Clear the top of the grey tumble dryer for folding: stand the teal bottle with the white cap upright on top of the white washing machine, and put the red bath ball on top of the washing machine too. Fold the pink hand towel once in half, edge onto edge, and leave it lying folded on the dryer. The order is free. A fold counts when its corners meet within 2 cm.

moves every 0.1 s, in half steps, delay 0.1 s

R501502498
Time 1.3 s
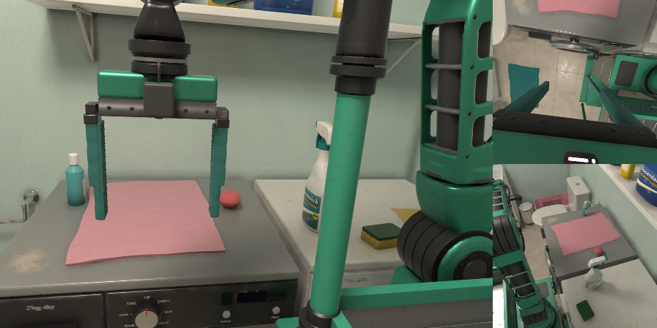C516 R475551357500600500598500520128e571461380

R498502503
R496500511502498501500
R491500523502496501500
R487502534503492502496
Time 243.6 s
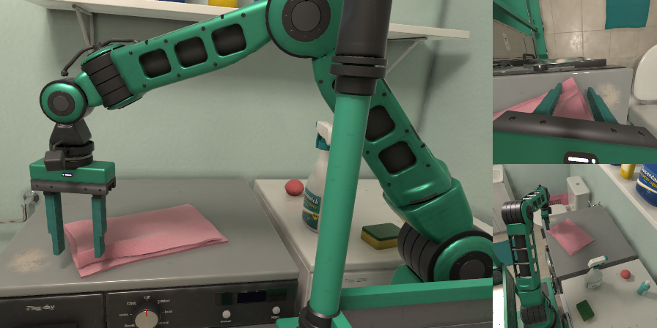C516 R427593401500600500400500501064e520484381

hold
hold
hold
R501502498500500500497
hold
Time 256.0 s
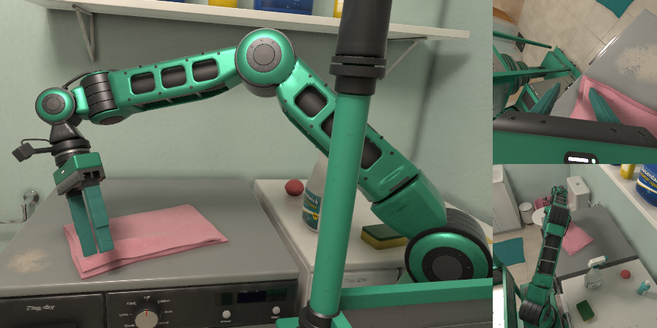C516 R437593400535587465438550561072e509502421

R502506497
R502508497
hold
R501506498
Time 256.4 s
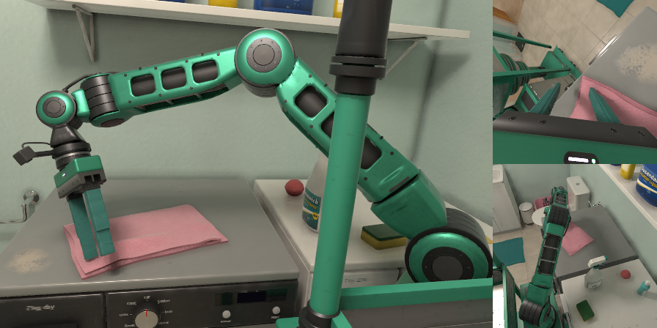C516 R437594400535587465438550561072e509502421

R501506498
hold
hold
R499502497
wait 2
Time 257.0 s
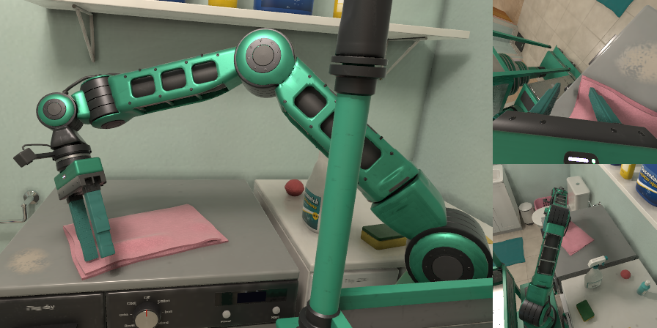C516 R437595400535587465438550561072e509502421

hold
R501496498
R501488498
R502476497
R503466499
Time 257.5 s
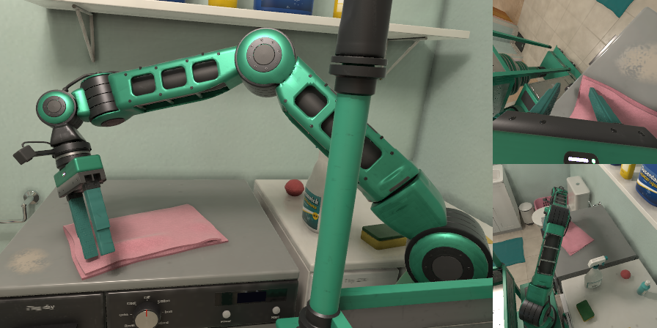C516 R437593400535587465438550561072e509502421

R513460510
R527458525
R541460541502500501500
R549466550503500502500
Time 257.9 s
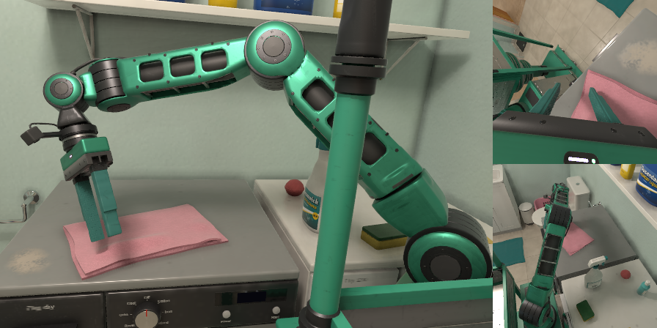C516 R441584404535587465438549561072e513498423

R551472556507500504500
R551474559506500506500
R554478558508500507500
R555484561508500507500
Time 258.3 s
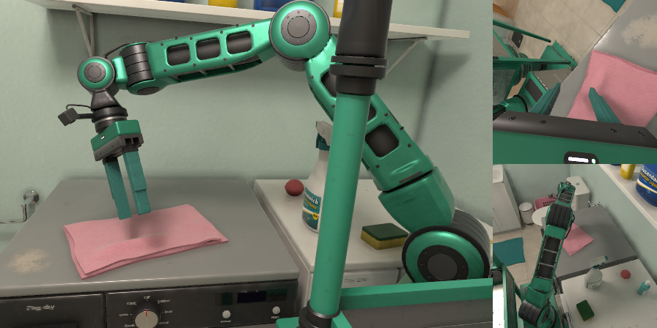C516 R451578416531589468436545563072e524489424

R548488552507498504500
R541494548505500503500
R532498536505500503500
R526500530
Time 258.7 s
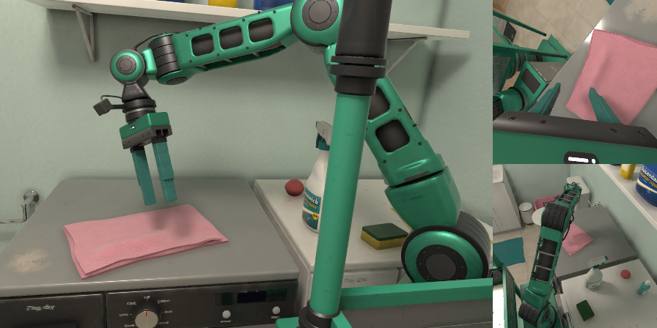C516 R461576427528592472435540564072e534481421

R519500518503500502500
R513502513
R507500504
hold
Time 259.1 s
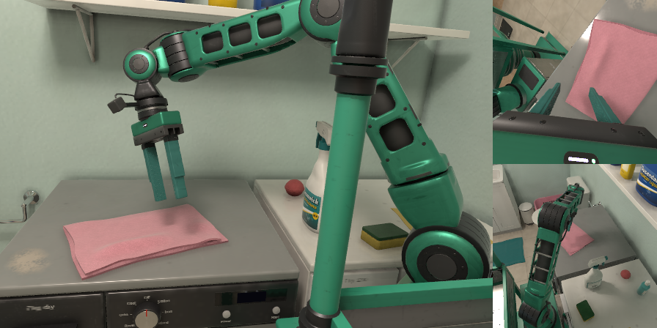C516 R464576431527593474434537565072e537478419

hold
R502502497502502501500
R504502498502504501500
R507502497504510500500
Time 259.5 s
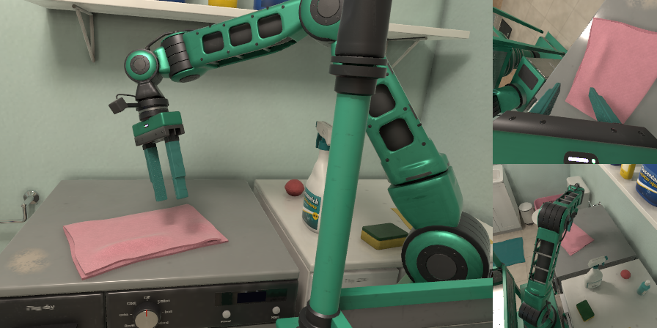C516 R464576431526593474435537566072e538478418

R509502501506514501503
R512500500508518502500
R514502504509522501500
R517506503509526501497
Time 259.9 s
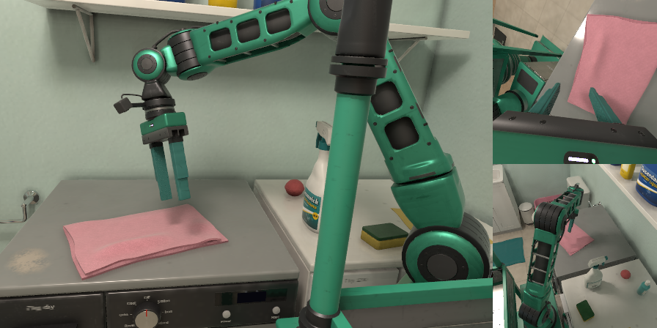C516 R466576432522594475442533575075e541476416

R521506503511530502494
R521508503512530503500
R521508503512530503500
R523510504511530502504
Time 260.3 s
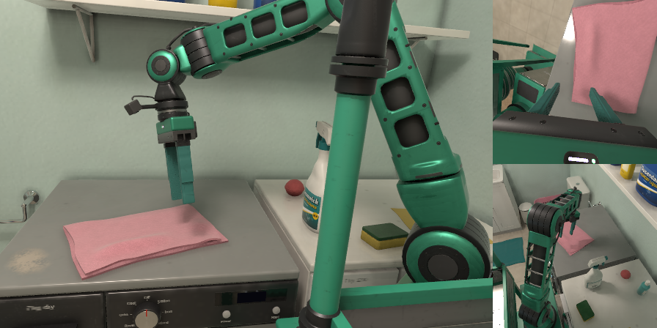C516 R470578433516596478459527587069e547472412

R524510503511530502500
R524512503513530501500
R523514504513530501500
R525516505512530503500
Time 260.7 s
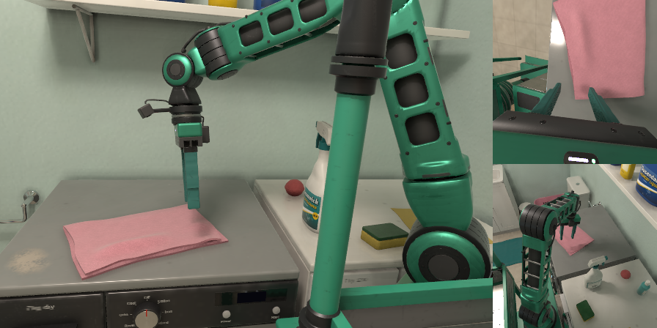C516 R475580434511598483480518596069e553468407

R526516506512530503503
R528516503511530502500
R527520505511530502494
R527522505513530501500
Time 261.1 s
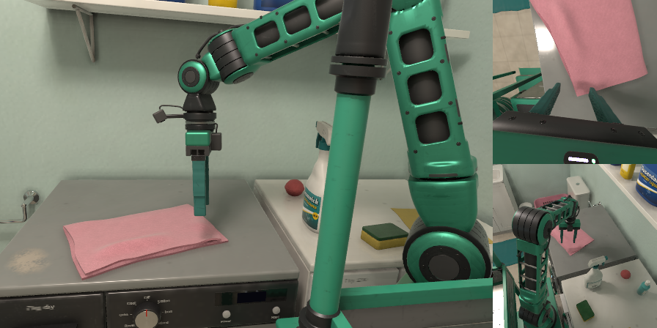C516 R481584436506599489501511599072e559465403

R527520505513530501500
R526526504511528502500
R525532505509524505500
R518536501507518504500
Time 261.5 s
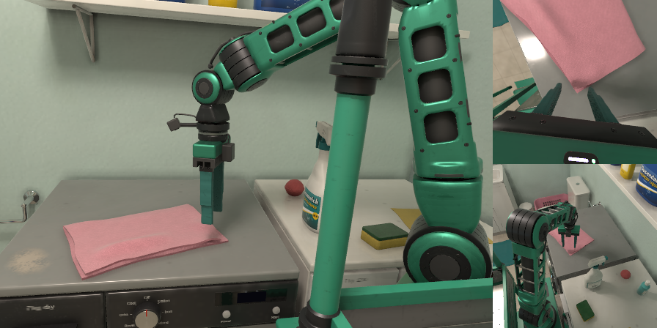C516 R486589437503600496522503598066e564464400

R514538499507514504500
R510534499505510503503
R508520498
R504510498502502501500
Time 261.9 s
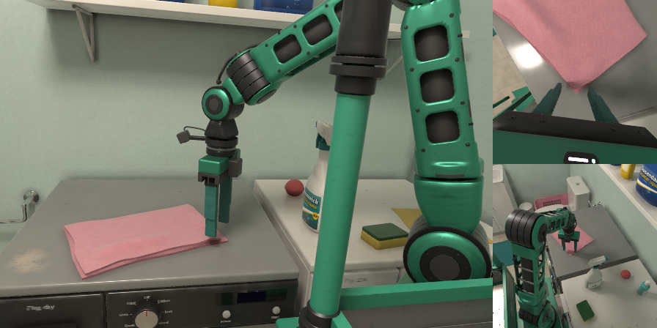C516 R489596438500600500531500595066e565463399

hold
R501502498500500500503
R502500497500500500496
hold
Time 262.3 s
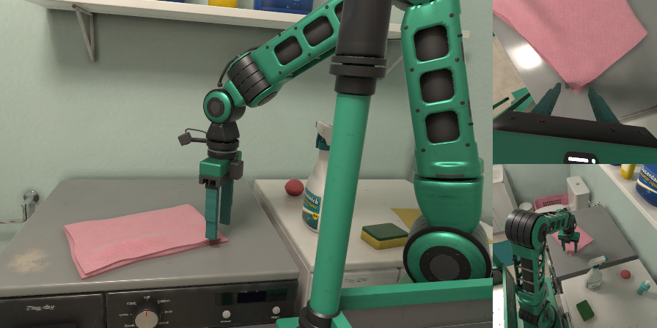C516 R490596438500600500532500595069e565463399

R499500497
hold
R499502497
hold
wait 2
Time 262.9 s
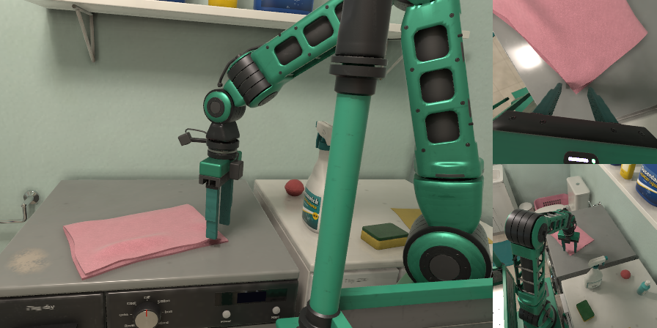C516 R490596438500600500532500595065e565463399

R499504497
R499508497
R499514497
R499516497
R498518496
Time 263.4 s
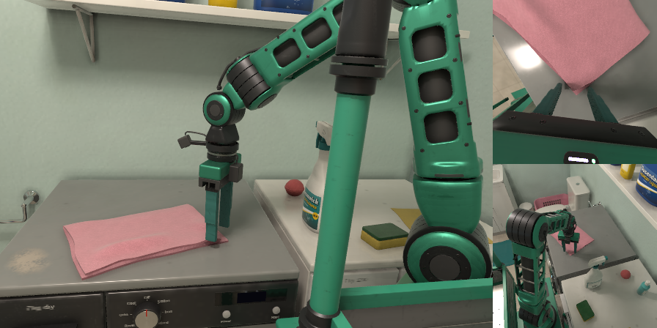C516 R490598438500600500532500595065e564464400

R497518498
R497514498
R499510497
hold
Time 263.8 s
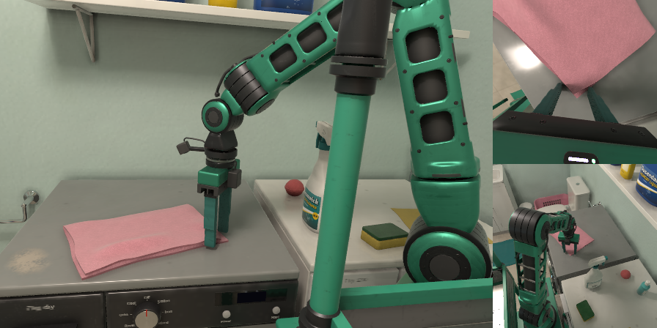C516 R489601438500600500532500595065e561464401

hold
hold
R499502497500500500494
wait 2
R501502498500500500504
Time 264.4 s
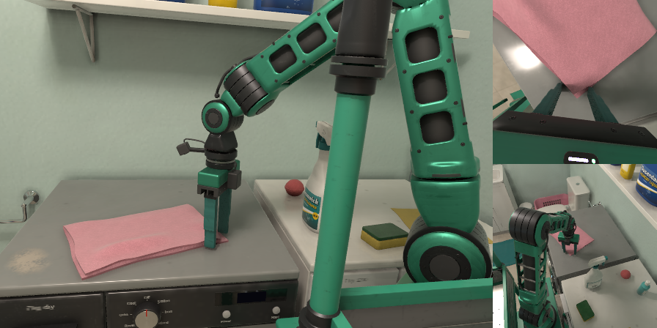C516 R489602438500600501532499595065e561465401

hold
hold
hold
hold
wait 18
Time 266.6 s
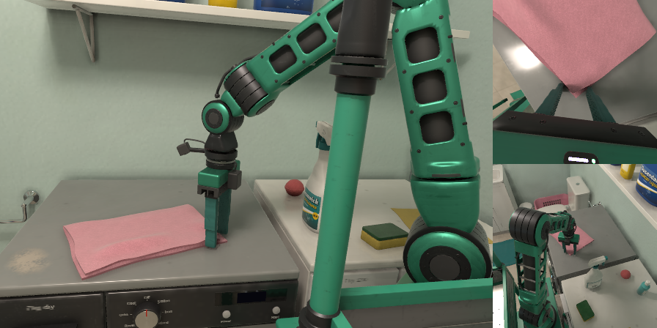C516 R489602438500600501532500595059e561465401

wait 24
R499500497500500500492
hold
hold
hold
hold
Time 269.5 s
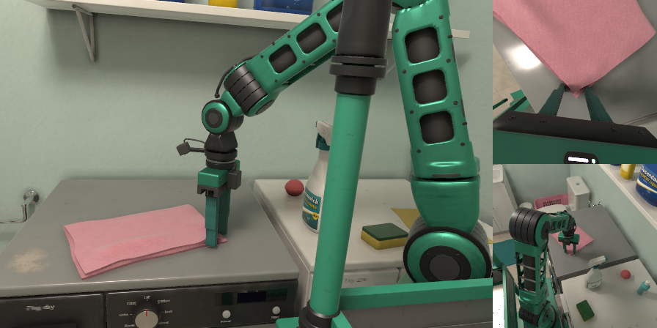C516 R489602438500600500532500595051e561465401

hold
R500500500500500500494
hold
R500502500500500500494
R498502499
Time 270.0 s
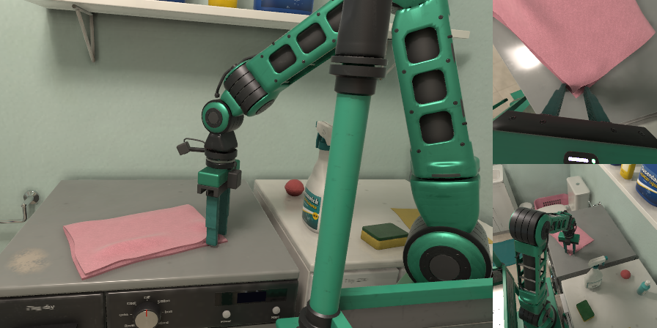C516 R489602438500600500532500595045e561465401

R498500499500500500494
R500498500
hold
hold
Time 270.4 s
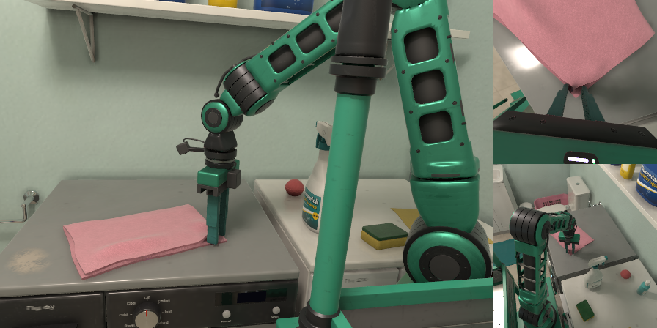C516 R489602439500600500532500595033e561465402

hold
R499502497500500500492
hold
hold
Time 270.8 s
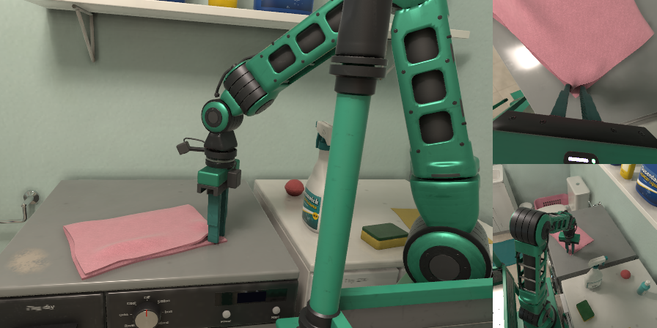C516 R489602439500600500532500595025e561465402

hold
R501500498500500500493
R498500499
R498500499
hold
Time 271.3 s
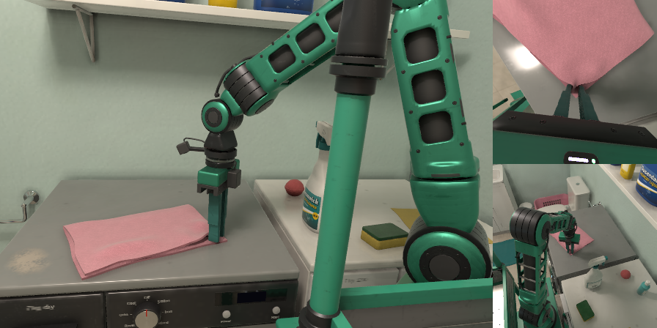C516 R489602439500600500532500595018e561465402

R501500498500500500495
hold
hold
hold
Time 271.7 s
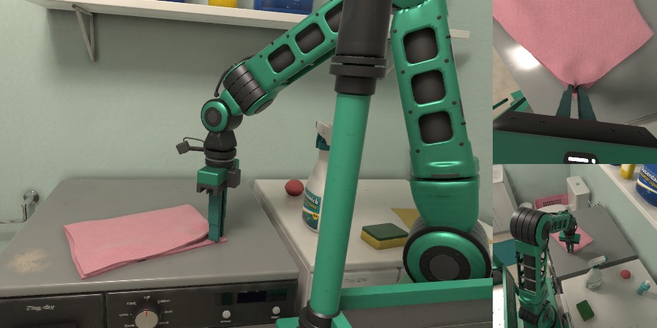C516 R489601439500600500532500595013e561465402

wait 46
R499502497500500500493
R499502497500500500493
R501500498500500500493
R501500498
R501500498500500500503
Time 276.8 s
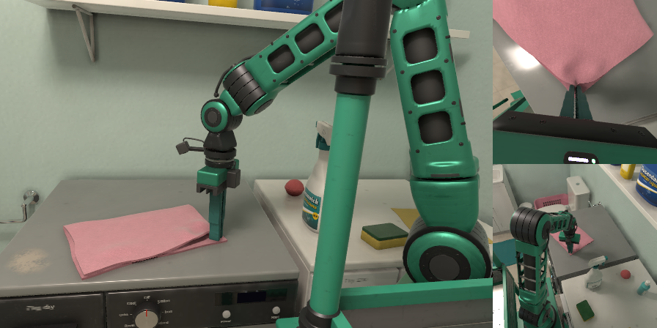C516 R489602439500600500532500595005e561465402

R499502497500500500495
hold
hold
hold
